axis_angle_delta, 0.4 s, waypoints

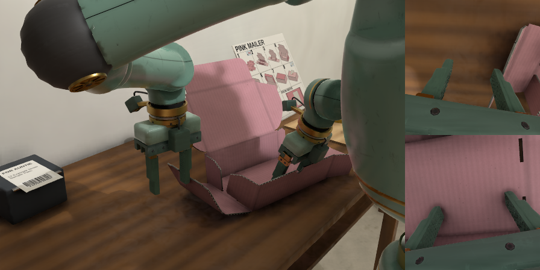R 331 44 17, 35 8 -93, 24 -97 0, 89. L 316 340 86, 0 0 -100, 15 -99 0, 55. Base. Camera -317 619 463, 81 -44 -38, -48 -88 0

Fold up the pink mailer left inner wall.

right position: 0.0 -0.1 -1.3; rotation: -0.25 0.74 -0.62 0.9
left position: 0.3 -0.8 0.6; rotation: -0.81 0.01 0.58 0.2; gripper: 5.6
base: 0.0 0.0 0.0
